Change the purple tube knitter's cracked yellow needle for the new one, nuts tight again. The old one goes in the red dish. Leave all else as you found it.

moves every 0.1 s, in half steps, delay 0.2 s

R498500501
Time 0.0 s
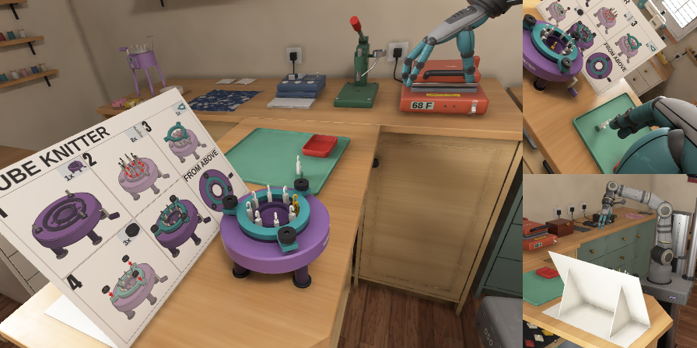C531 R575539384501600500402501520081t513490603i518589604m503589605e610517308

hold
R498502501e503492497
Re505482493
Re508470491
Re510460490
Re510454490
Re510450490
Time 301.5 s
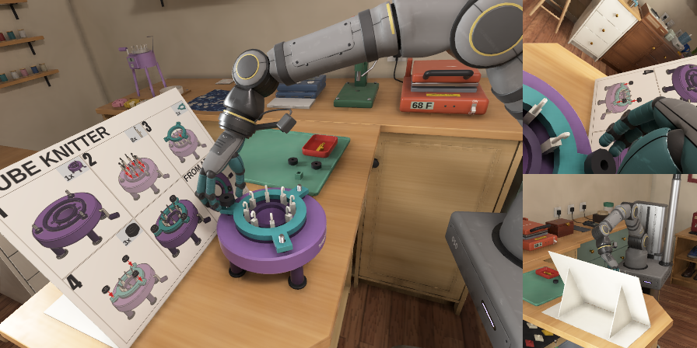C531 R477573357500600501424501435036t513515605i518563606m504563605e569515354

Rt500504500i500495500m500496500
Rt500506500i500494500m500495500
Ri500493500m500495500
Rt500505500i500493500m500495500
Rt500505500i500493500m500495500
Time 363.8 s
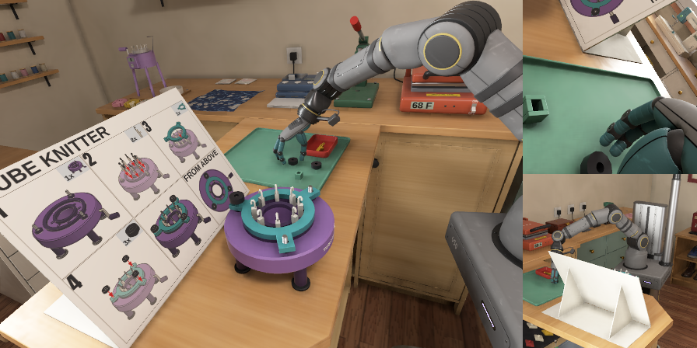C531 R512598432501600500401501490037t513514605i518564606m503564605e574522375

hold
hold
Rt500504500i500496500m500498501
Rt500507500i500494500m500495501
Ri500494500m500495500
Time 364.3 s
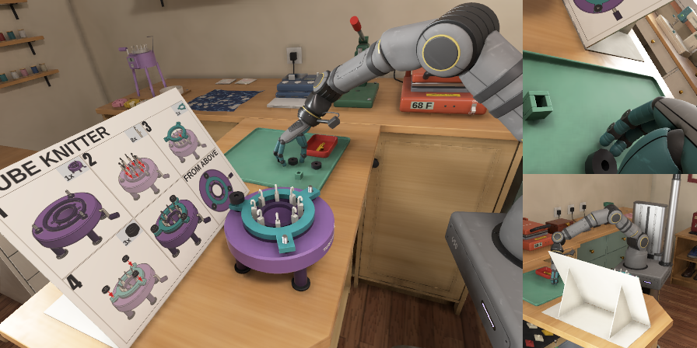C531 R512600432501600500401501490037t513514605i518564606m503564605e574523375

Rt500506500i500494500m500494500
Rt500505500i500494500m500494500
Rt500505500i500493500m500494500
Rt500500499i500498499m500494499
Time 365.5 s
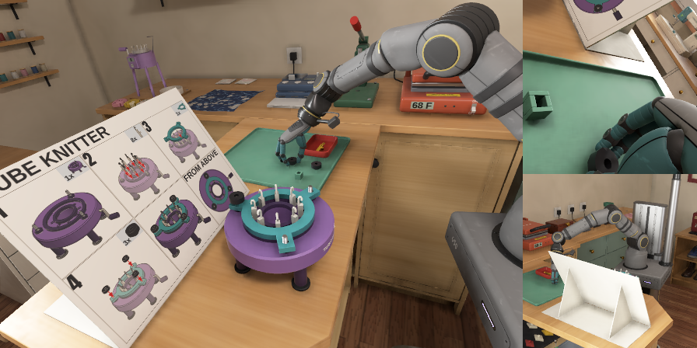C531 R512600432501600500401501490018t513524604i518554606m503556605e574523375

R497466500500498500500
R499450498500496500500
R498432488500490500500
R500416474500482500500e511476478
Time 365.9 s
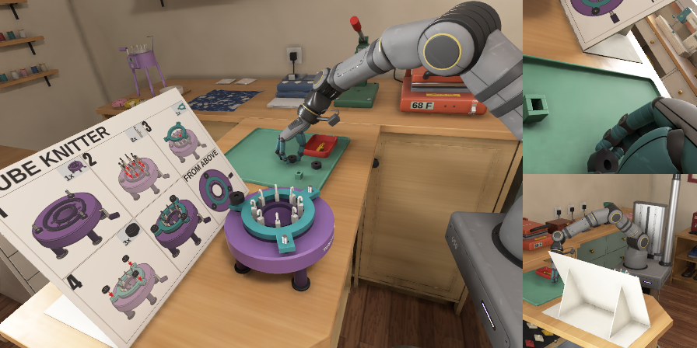C531 R512597432501600500401501490018t513524604i518554605m503555605e574522375

R498406453500474500500
R495402431500470500500
R496406413500468500500
R494416401500466500500
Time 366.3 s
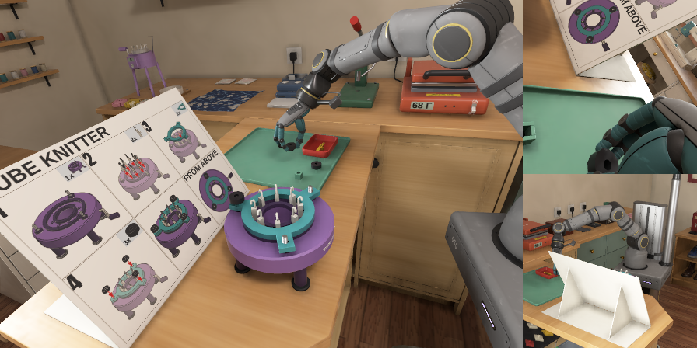C531 R511585428501600501402501482018t513524604i518554605m503555605e576518371

R493430397497464500500
R492448398497462500500
R492462398499462498500
R491470391499460498500
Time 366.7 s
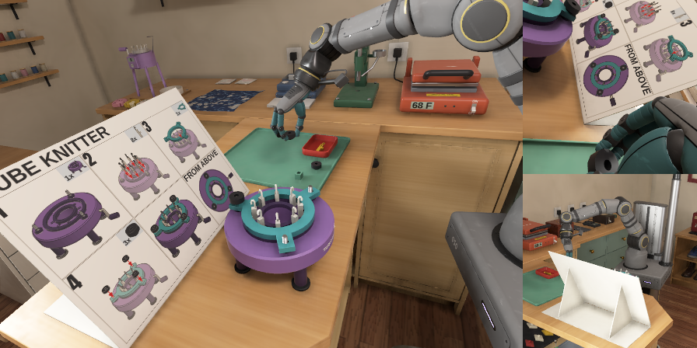C531 R510571413500600501407501464018t513524604i518553605m503555605e580512364

R491474385499460498500
R490478381500460500500
R492482380500460500500
R491486378500458500500
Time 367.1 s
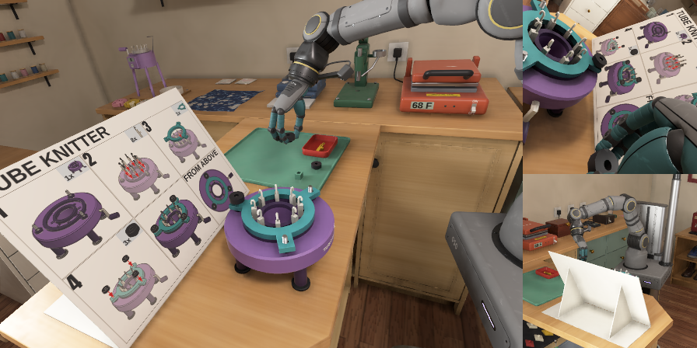C531 R509565396501600501417501444018t513524604i518553605m503555605e583508358

R490490381499458498500
R490496387499456498500
R488500391499456498500
R485502393500454500500
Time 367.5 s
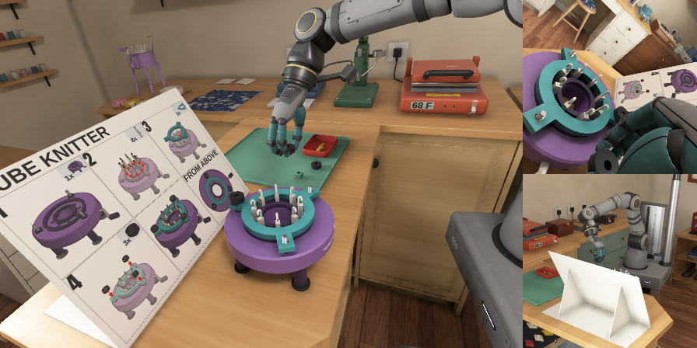C531 R507563376500600501432501427018t513524604i518553605m503555605e586505353

R484504392500454500500
R485504393500454500500t501520493
R486506395499456498500
R487510396497456500500
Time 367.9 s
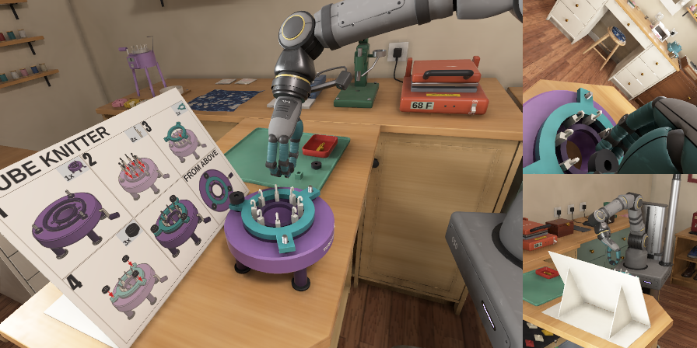C531 R505563359500600502453502412018t513524604i518553605m503555605e584506350

R487520405497460500500
R487532418498468501500e471512480
R491536435500476500500
R495534453500484500500
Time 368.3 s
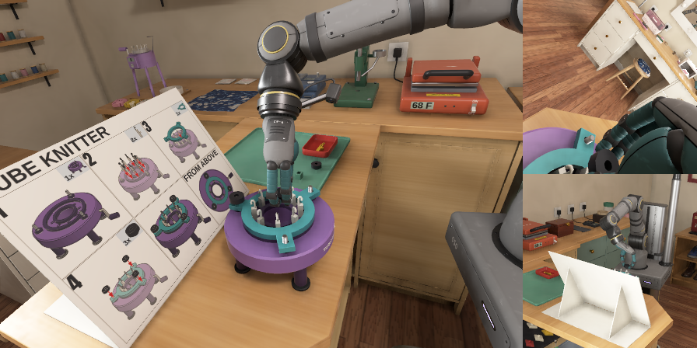C531 R502565342500600501476501403018t512524604i518553605m503555605e580507348

R496526470500490500500
R497514484
hold
hold
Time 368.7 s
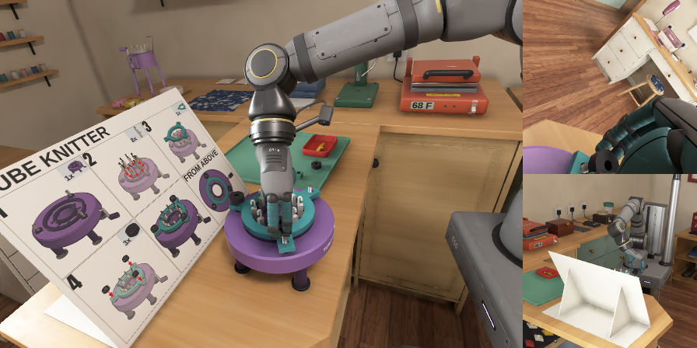C531 R501570333500600501487501401018t512524604i518553605m503555605e576509346

hold
R505502503498500504500
R509502505496500508500
R509504505
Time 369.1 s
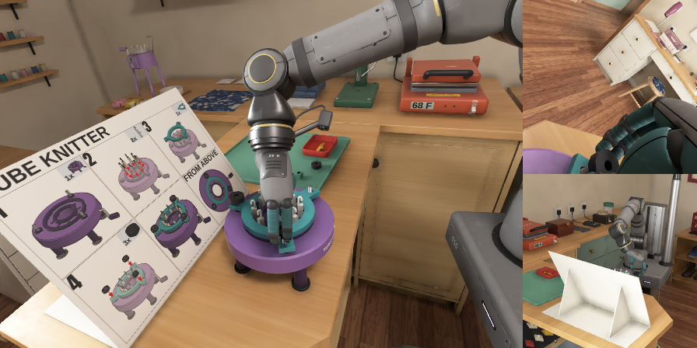C531 R501571332500600501488501401018t512524604i518553605m503555605e576509345

R505504503
R503506500
hold
R501504502
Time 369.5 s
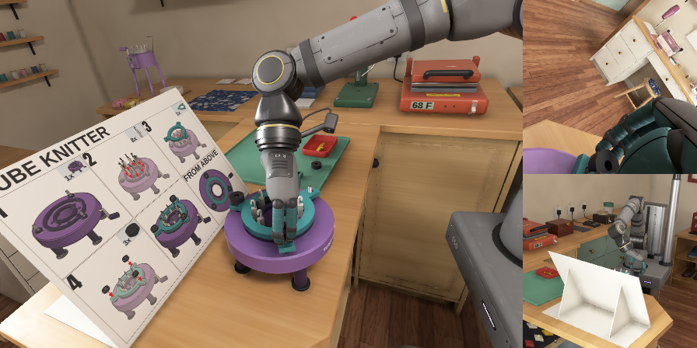C531 R502572332497600500488499401018t512524604i518553605m503555605e578508346

hold
hold
hold
R498502501
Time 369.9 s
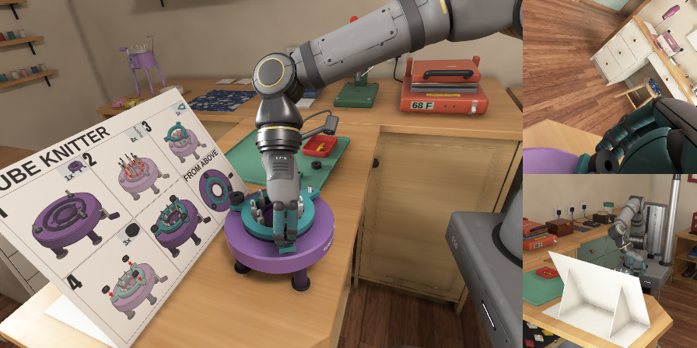C531 R502573332496600500488499401018t512524604i518553605m503555605e578508346

R497504500
R498508501
R498508501
R501506502
hold
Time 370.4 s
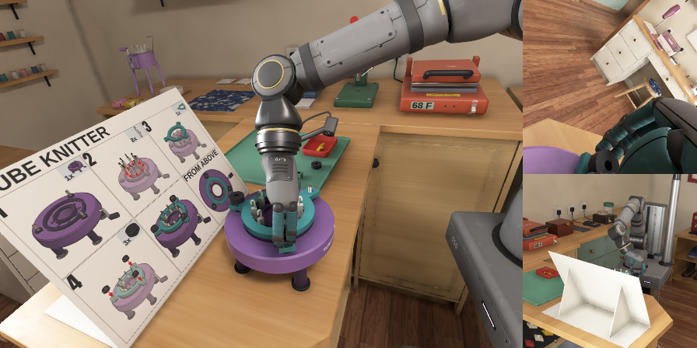C531 R502573332497600500488499401018t512524604i518553605m503555605e578508346

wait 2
R498502501502500496500
R498502501502504493500
R497502500502530493500
R499500498502560496500
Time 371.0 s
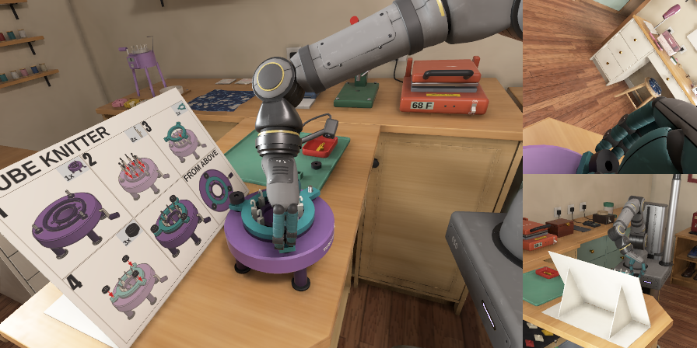C531 R502574332497600500488500401018t512524604i518553605m503555605e578508346

R499500498500582497500i500488496
R499500498500594500500
R497502500500596500500
R497500500500598500500
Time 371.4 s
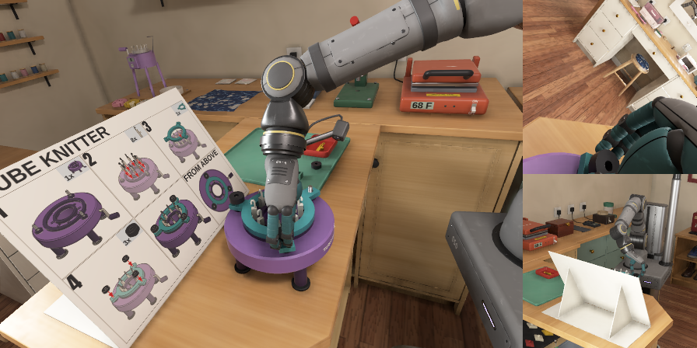C531 R502574332500600501464501407018t512524604i518553605m503555605e582506344

R497502500500598500500
R497502500500596500500
R497502500500592503500t504520493m501491496
R498502501500586503500
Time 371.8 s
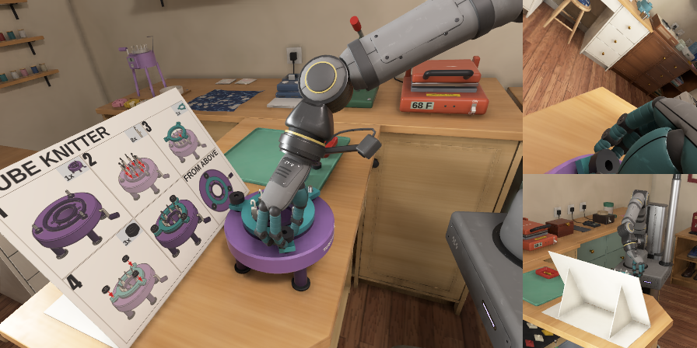C531 R501574331502600501420502440018t511524604i519552605m503556605e593502342

R498502501500582503500
R497502500500580500500
R497502500500580500500
R496500501501582502500
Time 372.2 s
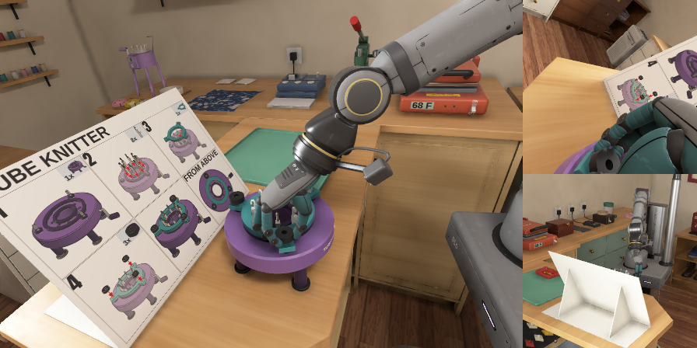C531 R500574331501600500401501485018t512524604i519553605m504557605e599500340

R497500503501582502500
R497500503501578502500t505519494i498488496
R497500503501558502500
R500500503
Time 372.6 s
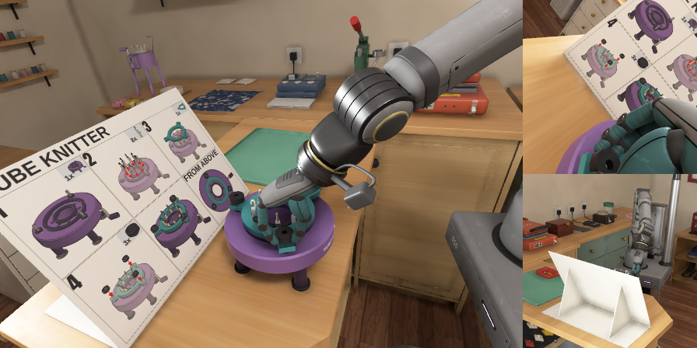C531 R500574331501600499405501530017t511525604i519553605m504557605e598500338

hold
hold
hold
hold
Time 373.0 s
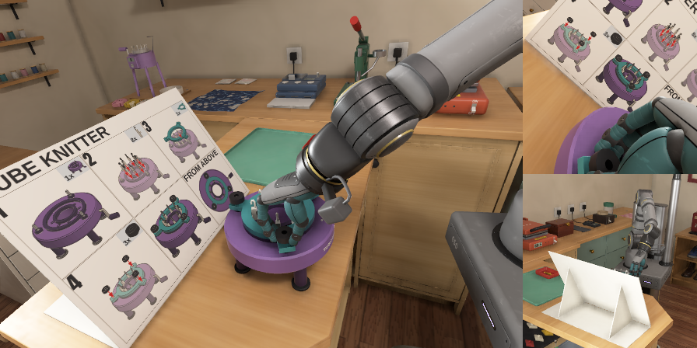C531 R499574331500600499415500552018t512525604i519553605m504556605e596501336

Rt502510497i499494498m500495498
Rt499500500i500499500m500499500
Rt500499500i500501500m500501500
Rt500498500i500501500m500502500
Rt501498500i500502500m500502500
Rt500498500i500502500m500502500
Rt500493500i500509500m500507500
Ri499509499m500506500
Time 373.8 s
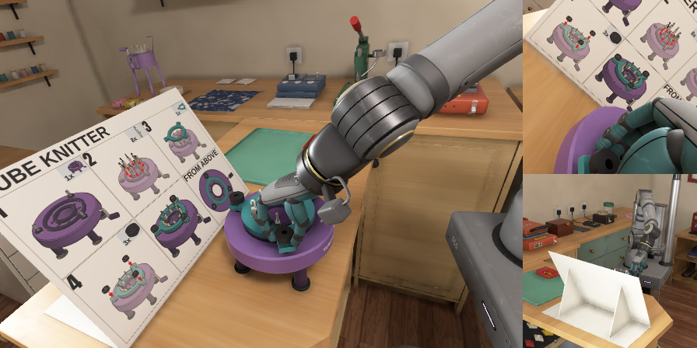C531 R499574331500600500415500553023t512522604i519556606m503559605e595501336

Ri499506500m500503500
hold
Rm500499500
R501498504i500499500
